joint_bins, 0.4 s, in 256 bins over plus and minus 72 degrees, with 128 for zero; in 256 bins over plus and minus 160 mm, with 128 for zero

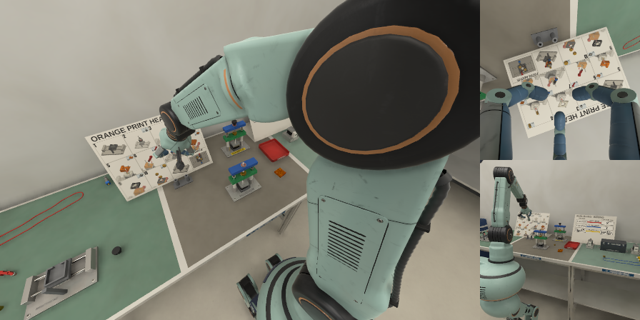R joints -17 5 110 -3 21 -30, 530 162 243, 56 18 -81, 51 69 51, 41, tips 0 -29 132, 25 14 132, -25 14 132. Torso joints 255. Base. Head -31 48. Camera 41 169 652, 57 -34 -74, -52 -86 0

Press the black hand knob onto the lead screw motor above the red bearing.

110 137 120 124 110 132 73 128 128 128 128 128 128 128 128 128 128 128 128 128 128 128
